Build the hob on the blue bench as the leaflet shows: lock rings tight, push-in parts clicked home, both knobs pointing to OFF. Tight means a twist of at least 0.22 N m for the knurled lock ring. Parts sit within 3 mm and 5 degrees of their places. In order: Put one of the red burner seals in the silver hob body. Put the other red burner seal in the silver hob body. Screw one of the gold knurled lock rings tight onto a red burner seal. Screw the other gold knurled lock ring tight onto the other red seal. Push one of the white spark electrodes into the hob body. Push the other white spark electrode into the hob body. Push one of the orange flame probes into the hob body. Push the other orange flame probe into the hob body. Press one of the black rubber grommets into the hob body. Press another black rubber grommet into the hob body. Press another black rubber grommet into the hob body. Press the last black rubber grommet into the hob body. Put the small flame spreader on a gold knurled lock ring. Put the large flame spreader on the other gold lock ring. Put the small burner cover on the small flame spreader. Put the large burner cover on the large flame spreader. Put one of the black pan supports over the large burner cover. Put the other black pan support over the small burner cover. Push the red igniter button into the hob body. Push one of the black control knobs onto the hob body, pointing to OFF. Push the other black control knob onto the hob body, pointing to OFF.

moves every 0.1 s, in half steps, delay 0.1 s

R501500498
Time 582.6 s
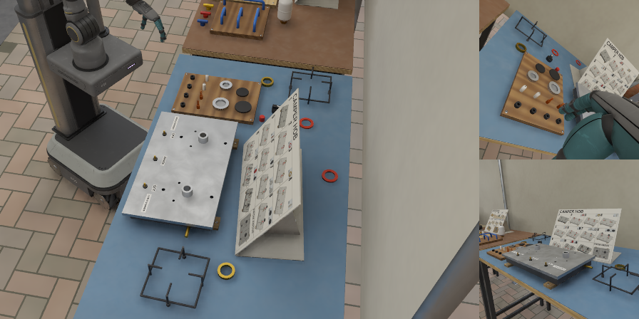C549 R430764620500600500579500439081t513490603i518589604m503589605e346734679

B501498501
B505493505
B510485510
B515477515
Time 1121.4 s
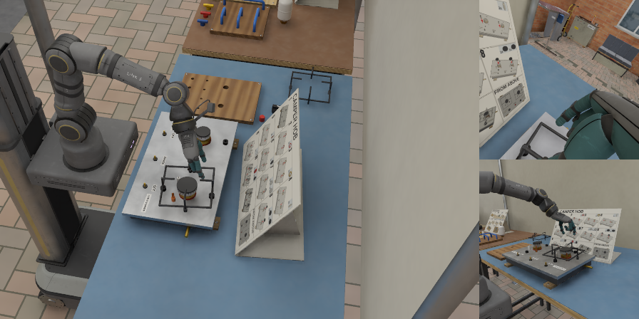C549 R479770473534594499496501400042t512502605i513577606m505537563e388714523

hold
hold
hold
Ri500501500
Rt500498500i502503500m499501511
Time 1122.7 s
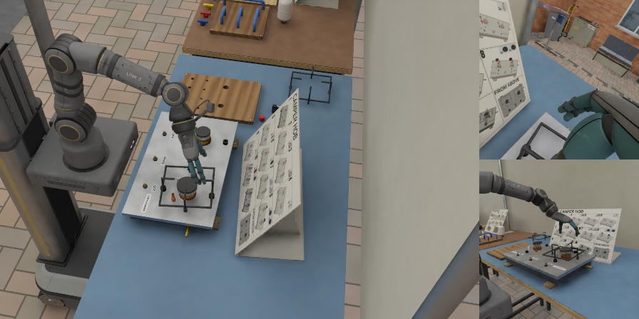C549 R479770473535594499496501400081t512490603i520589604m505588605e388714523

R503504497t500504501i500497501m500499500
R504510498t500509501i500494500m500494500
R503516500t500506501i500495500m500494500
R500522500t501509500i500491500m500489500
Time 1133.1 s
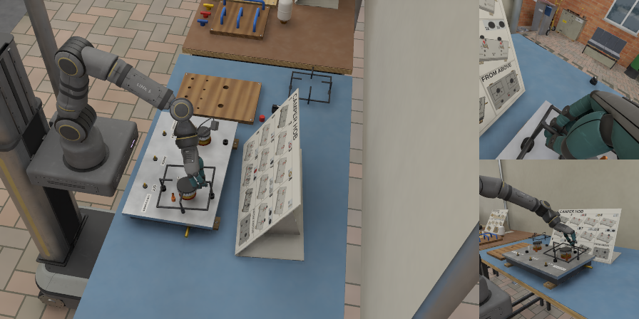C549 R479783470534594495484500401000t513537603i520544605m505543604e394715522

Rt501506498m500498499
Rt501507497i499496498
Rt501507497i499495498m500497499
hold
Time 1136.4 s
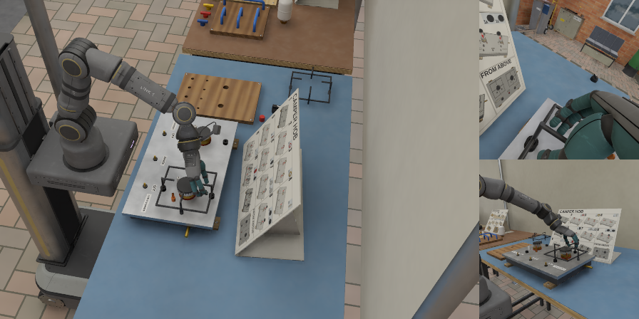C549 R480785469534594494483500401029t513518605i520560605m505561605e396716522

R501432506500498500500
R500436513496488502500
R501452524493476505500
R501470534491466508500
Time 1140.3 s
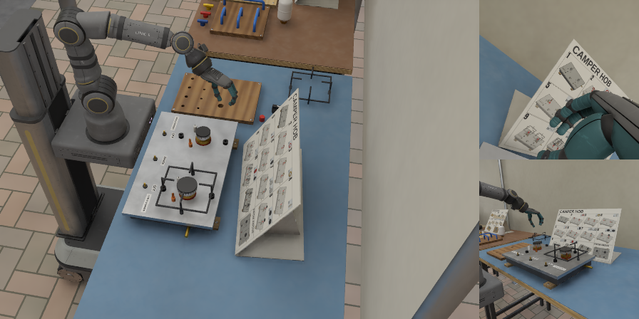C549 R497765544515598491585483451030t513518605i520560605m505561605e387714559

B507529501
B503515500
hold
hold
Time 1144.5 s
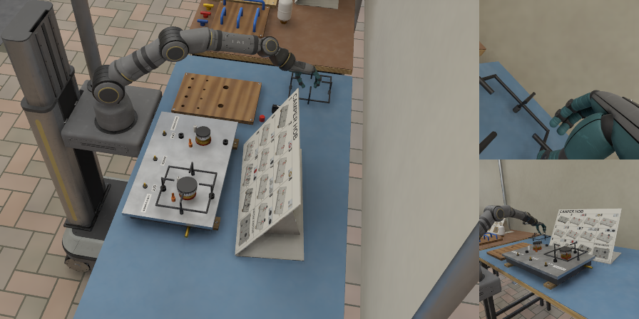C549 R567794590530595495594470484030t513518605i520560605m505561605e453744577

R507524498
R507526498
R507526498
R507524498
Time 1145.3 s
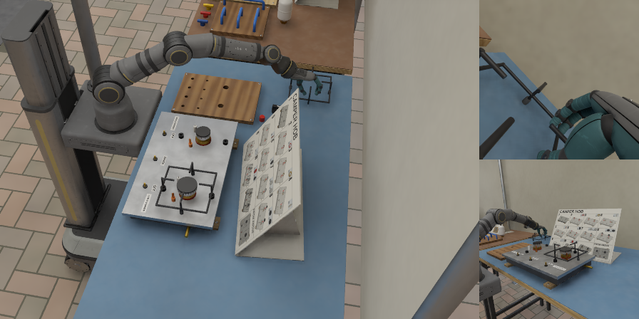C549 R569802589530595495594470484030t513518605i520560605m505561605e455749578

hold
Rt500503500i500498500m500498500
Rt500506500i500496500m500496500
Rm500496500
Rt500505500i500496500m500496500
Rt500504500i500496500m500496500
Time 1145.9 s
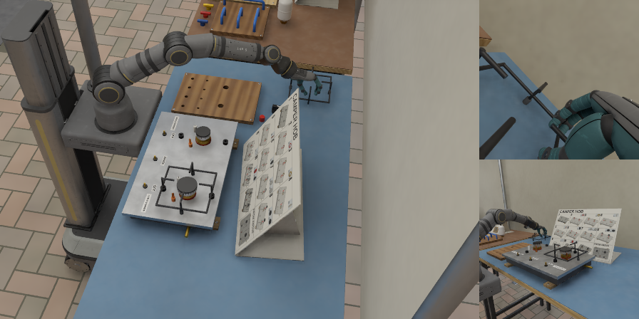C549 R569802589530595495594470484021t513523605i520557605m505557605e455749578

Rt500504500i500496500m500496500
Rt500504500i500496500m500496500
Rt500505500i500496500m500496500
Rt500505500i500496500m500496500
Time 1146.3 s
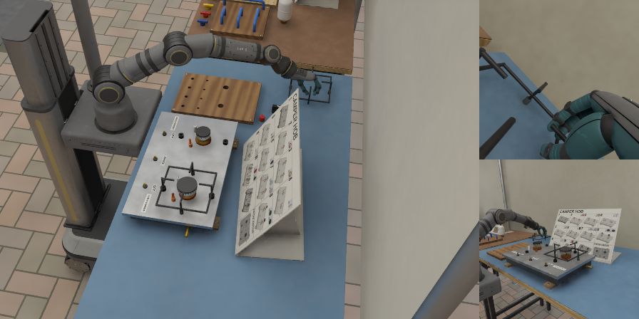C549 R569802589530595495594470484012t513528605i520552605m505552605e455749578

Rt500505500i500496500m500495500
Rt500505500i500496500m500495500
Rt500505500i500495500m500495500
Ri500495500m500495500
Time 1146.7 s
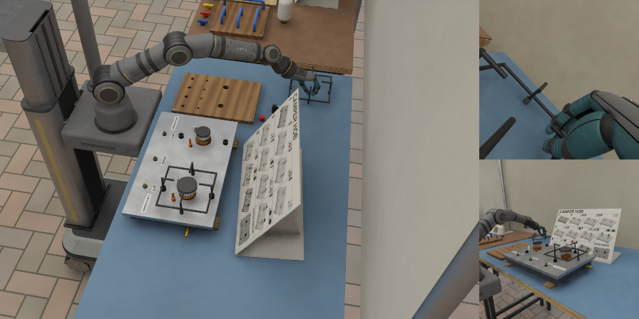C549 R569802589530595495594470484001t513534605i521547605m505547605e455749578

Ri499495500m500496500
Rt500505498i499498499m500498499
Rt501511496i498495498m500496498
Rt501517493i498493497m499493496
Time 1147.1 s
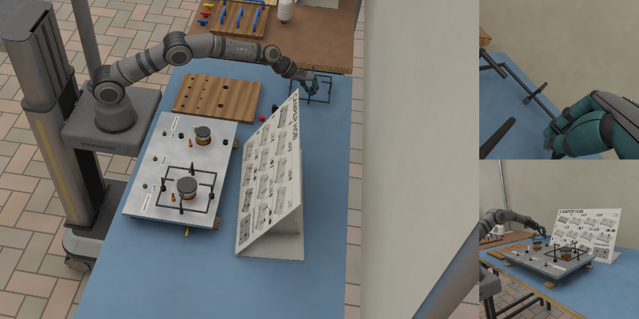C549 R569802589530595495594470484000t513538604i520544605m506543605e455749578

Rt501517493i498493497
hold
hold
R498496499
R498492499
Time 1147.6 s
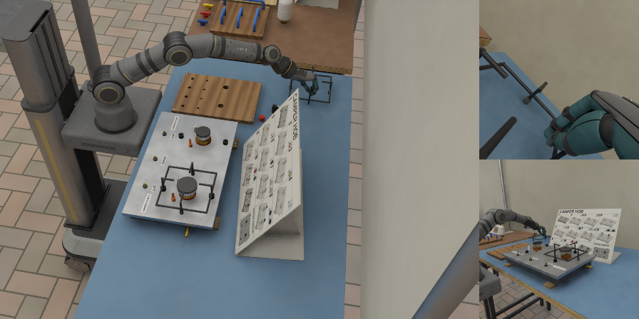C549 R569802589530595495594470484000t513540604i520544605m505542605e455749578

R498488499
R500484500
R500480500
R500478503
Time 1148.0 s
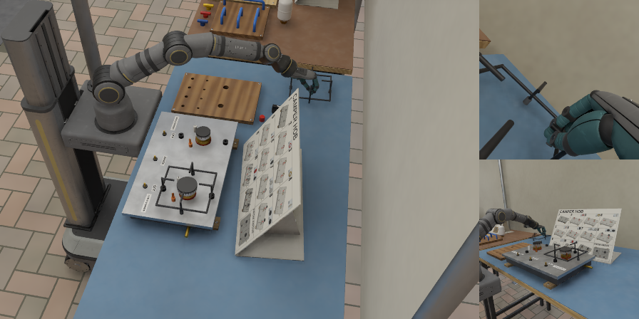C549 R569800590530595495594470484000t513540604i520544605m505542605e455748578

R499478504
R499478504
R499478504
R502478504
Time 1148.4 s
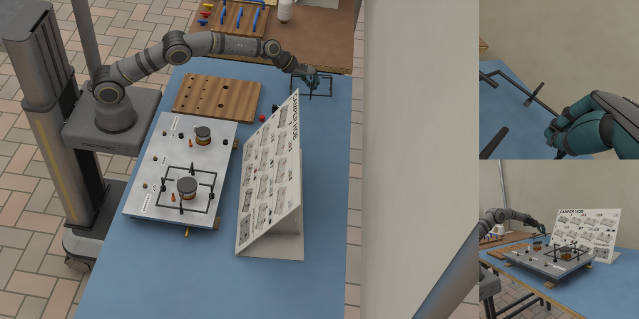C549 R569796591530595495594470484000t513540604i520544605m505542605e455748578

R502478504
R501478506
R499478504
R499478504
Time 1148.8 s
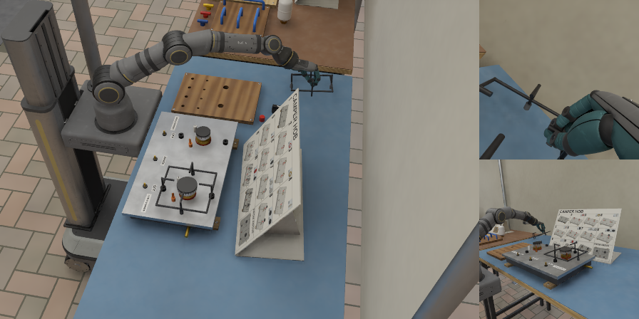C549 R570793592530595495594470484000t513540604i520544605m505542605e455748578

R499478504
R499480504
R501478506
R502478507
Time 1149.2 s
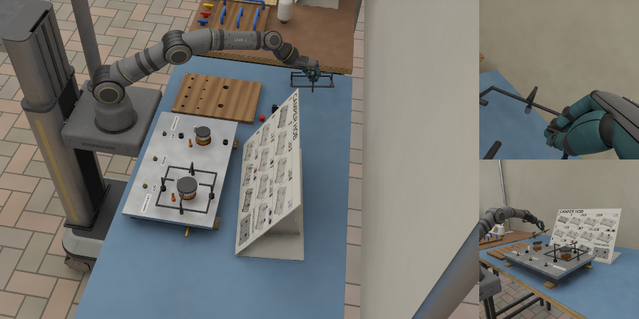C549 R570789593530595495594470484000t513540604i520544605m505542605e455748578

R502480507
R502482507
R499486504
R499490504
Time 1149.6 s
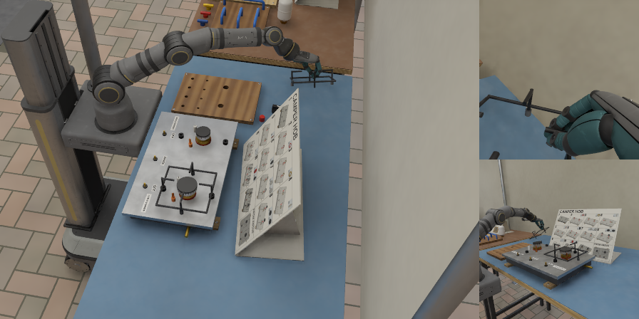C549 R570786595530595495594470484000t513540604i520544605m505542605e455749579

hold
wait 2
R498496499
R499492502
R499488504
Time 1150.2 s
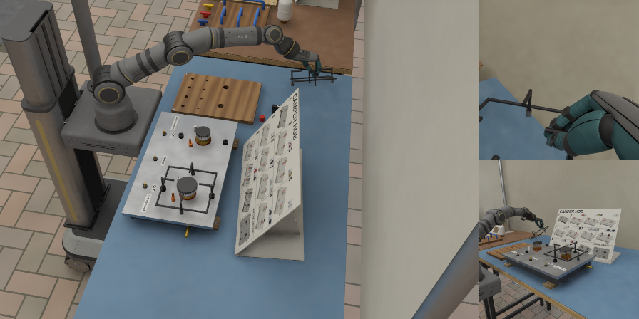C549 R570786595530595495594470484000t513540604i520544605m505542605e455749579

R498486509
R498484512
R500482513
R498482512
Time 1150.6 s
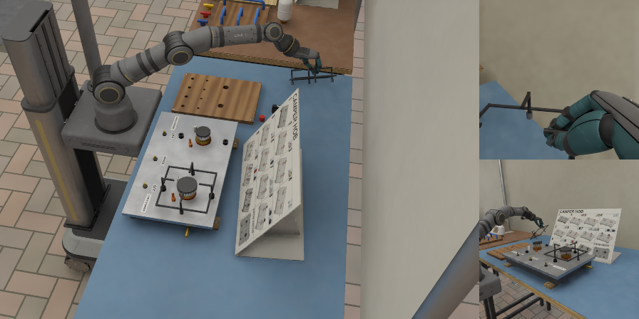C549 R570783597530595495594470484000t513540604i520544605m505542605e455751580

R500480510
R498480512
R500480513
R498482512
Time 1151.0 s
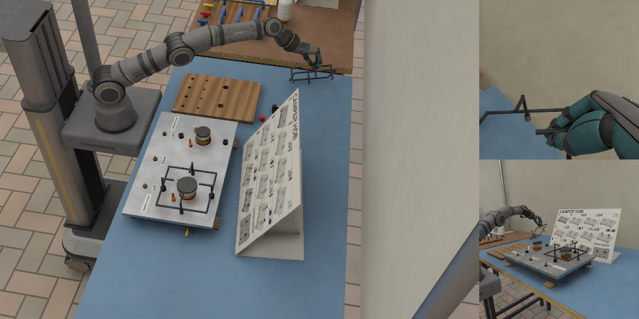C549 R570780599530595495594470484000t513540603i520544605m505542605e456753582

R498482509
R496482507
R495480506
R495478503
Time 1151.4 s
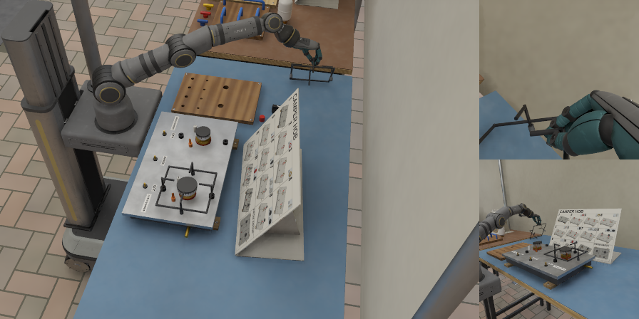C549 R570777602530595495594470484000t513540603i520544605m505542605e457756584

R493476502i498492497
R494476501
R493478499
R494484498
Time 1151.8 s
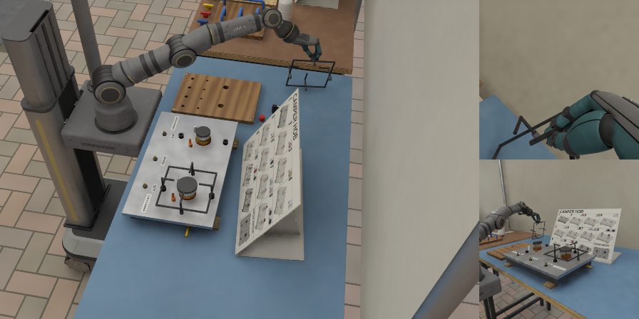C549 R569774602530595495594470484000t513540604i520544605m505542605e457757585

R495486496
hold
hold
hold
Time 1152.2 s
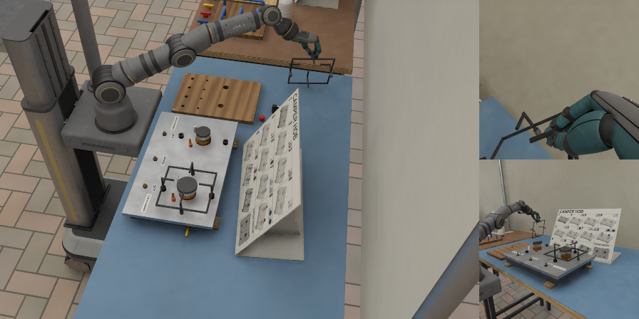C549 R568772602530595495594470484000t513540604i520544605m505542605e457756584

hold
hold
R493492499500502500500
R481488498500506500500
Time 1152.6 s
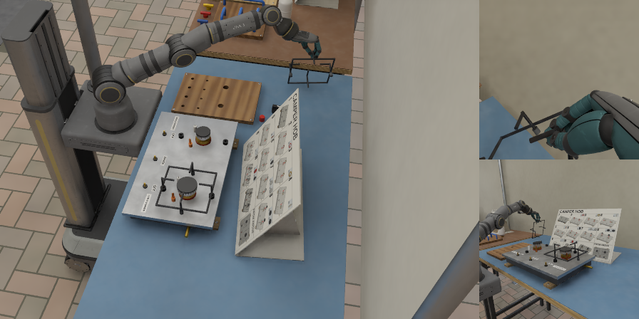C549 R568772602530595495594470484000t513540603i520543605m505542605e456755584

R463478495501510498500
R448470491501516498500
R436464489500520500500
R435462488500522500500
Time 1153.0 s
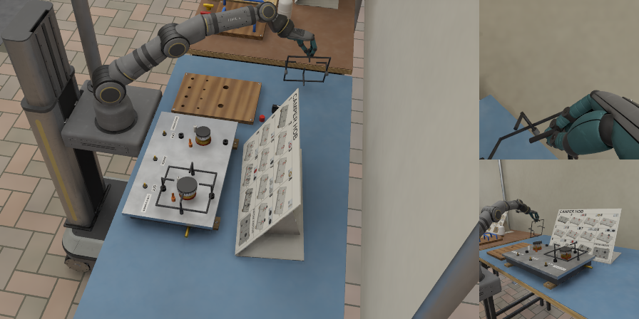C549 R562768602530595493592469477000t513540603i520543605m505542605e448739583

R436462486500522500500
R437466485502522501500
R440472485502522501500
R445476486499524502500
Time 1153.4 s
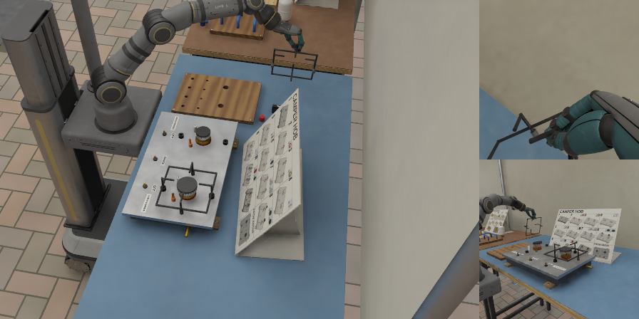C549 R550762599529595489588469464000t513540603i520543605m505542605e438730583

R449480484499528502500
R451482484499530502500
R457486480500532500500
R458488479500532500500
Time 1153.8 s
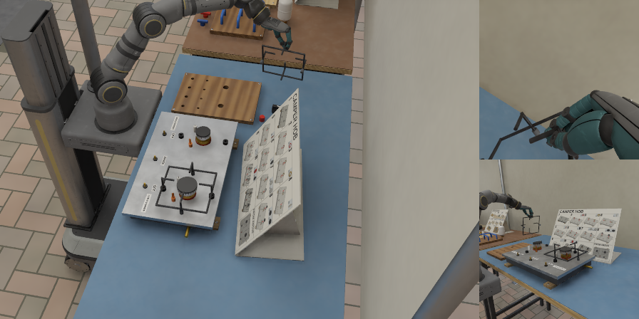C549 R541759596527595484580469449000t513540603i520543605m505542605e433726584

R458488476500532500500
R458488476500530503500
R458490476500530503500
R459492477500532500500
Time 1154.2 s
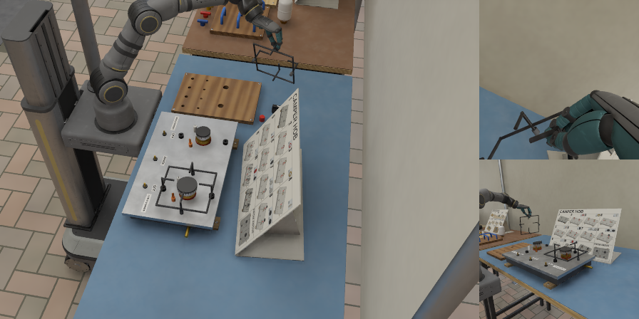C549 R533757592523595479569469435000t513540603i520543605m505542605e431725585

R458492479500532500500
R458492479500532500500
R458492479499530502500
R459494477499530502500
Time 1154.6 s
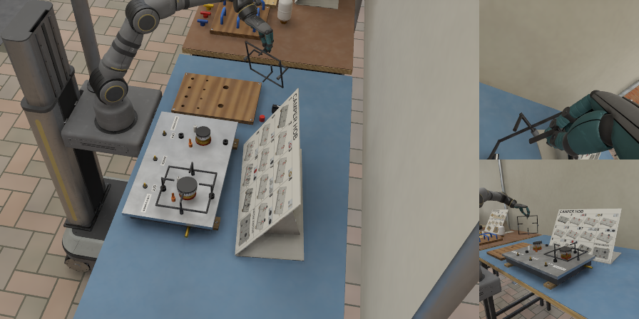C549 R525756589519595476555469422000t513540603i520543605m505542605e429724586

R459492477500532500500
R461490478502532501500
R461490478502532501500
R459492477502530501500
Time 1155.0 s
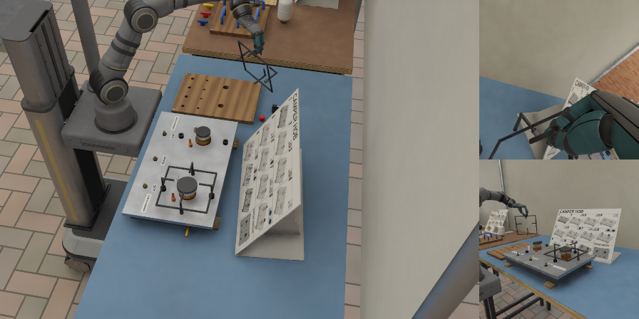C549 R517755585513595473538470413000t513540603i520543605m505542605e428724586

R461494475500530500500
R461494475499532502500
R464494471499532502500
R467494465499532502500
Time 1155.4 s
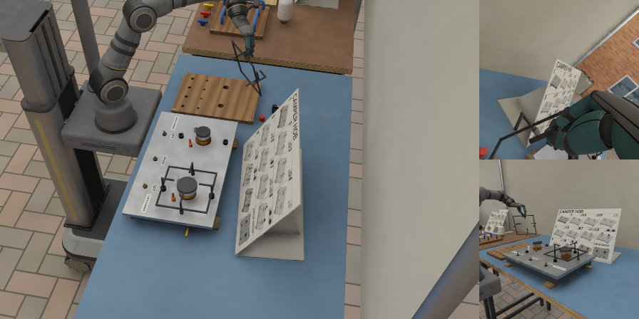C549 R509754580507595470518470407000t513540603i520543605m505542605e428724586

R469494456500530500500
R474494450500530500500
R477494443500530500500
R481494435502530501500
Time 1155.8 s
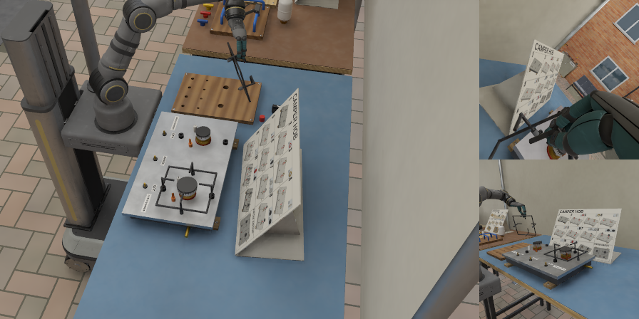C549 R504753573502595469502469405000t513540603i520543605m505542605e428723584

R482496431502530501500
R483498426500530500500
R484500425500530500500
R484498425500530500500
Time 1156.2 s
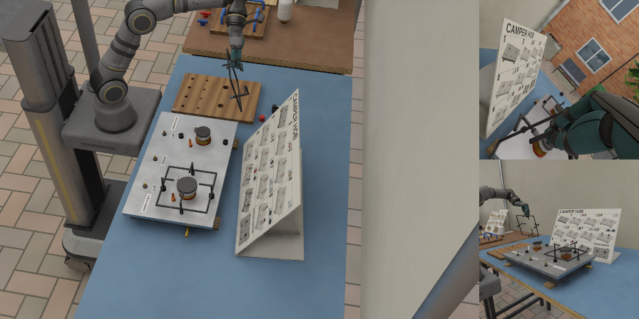C549 R501753561496595470484470406000t513540603i520543605m505542605e429723581

R485498423500528500500
R485498423500526500500
R485502423
R485502423500508500500
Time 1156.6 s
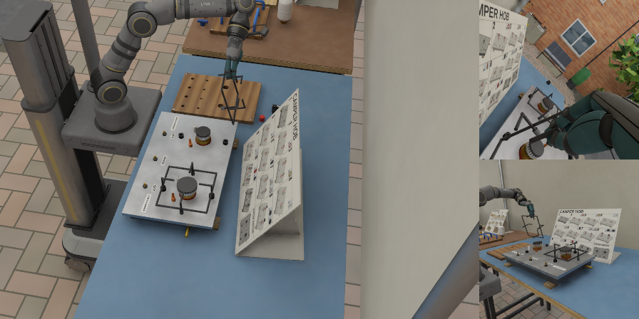C549 R498753547491595472468470410000t513540603i520543605m505542605e431723577

R487502422
R488502423
R490500424
R490500427
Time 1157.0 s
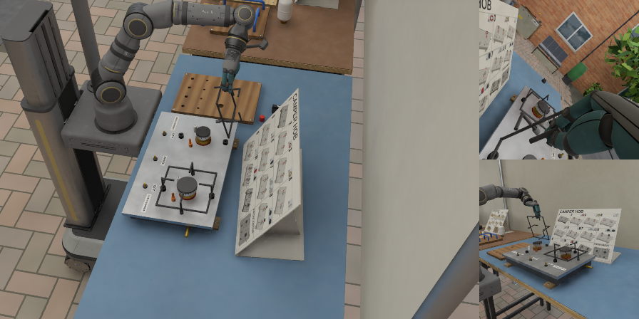C549 R496754533490595472466470411000t513540603i520543605m505542605e429721574

R490502433
R491506441
R493514461
R498518480
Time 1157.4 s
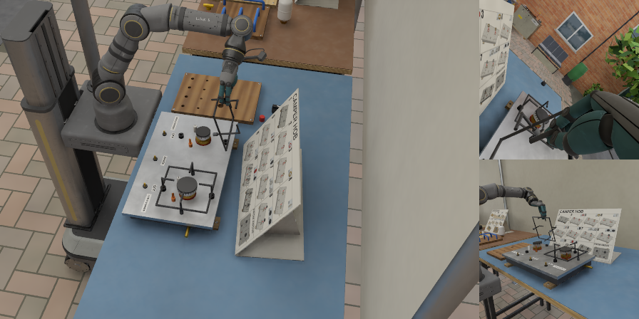C549 R494755521490595472466470411000t513540603i520543605m505542605e428721571

R499512494
hold
R500500500
hold
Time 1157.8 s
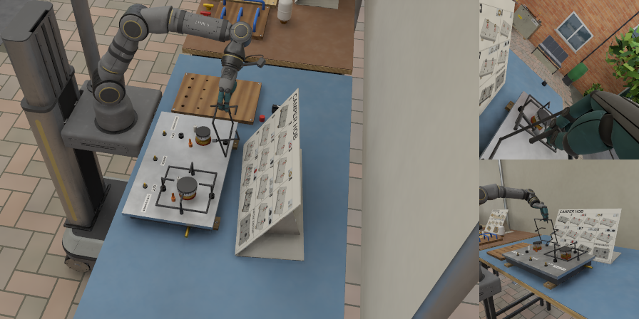C549 R494757520490595472466470411000t513540603i520543605m505542605e428721571

hold
hold
hold
hold
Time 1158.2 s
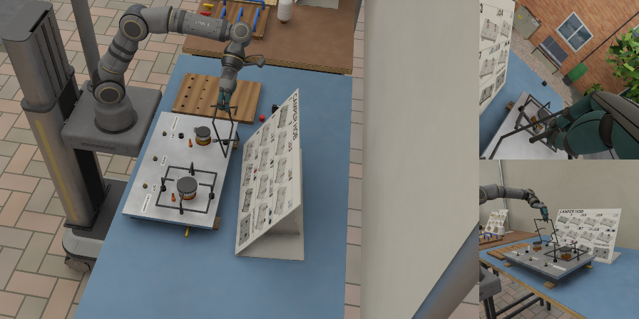C549 R494757520490595472466470411000t513540603i520543605m505542605e428721571

hold
R503500500
R506502502
R506504505
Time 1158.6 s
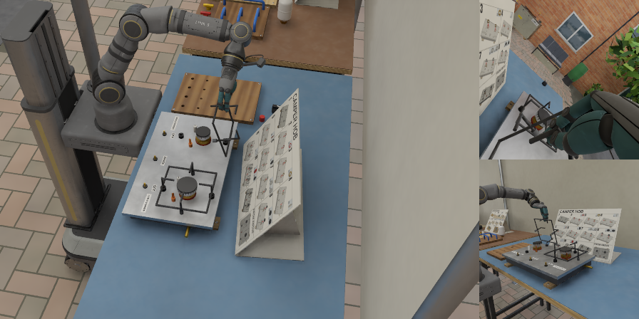C549 R494757520490595472466470411000t513540603i520543605m505542605e428721571

R505504504
R505502504
R505502504
hold
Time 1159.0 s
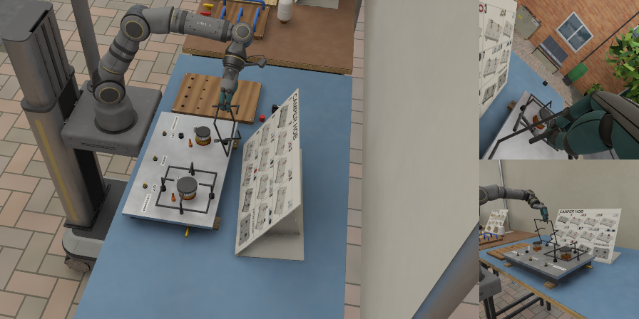C549 R495758521490595472466470411000t513540603i520543605m505542605e429721571

hold
R500498500
hold
hold
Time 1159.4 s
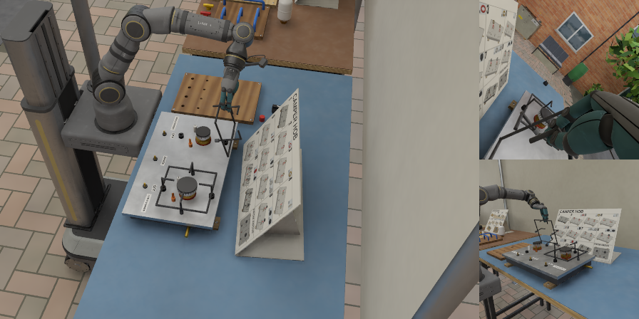C549 R495758522490595472466470411000t513540603i520543605m505542605e429722571

hold
hold
hold
hold
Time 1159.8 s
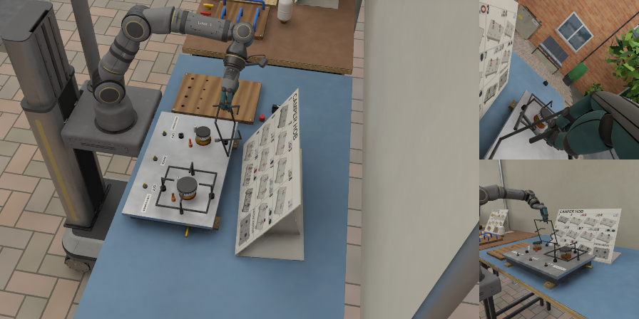C549 R495758522490595472466470411000t513540603i520543605m505542605e429722571

hold
hold
hold
hold
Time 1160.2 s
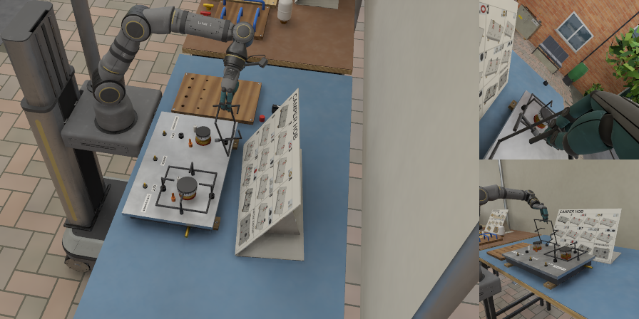C549 R495758522490595472466470411000t513540603i520543605m505542605e429722571

hold
hold
hold
hold
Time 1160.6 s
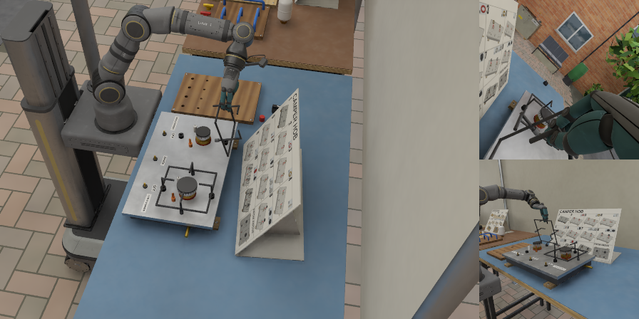C549 R495758522490595472466470411000t513540603i520543605m505542605e429722571

hold
hold
hold
hold
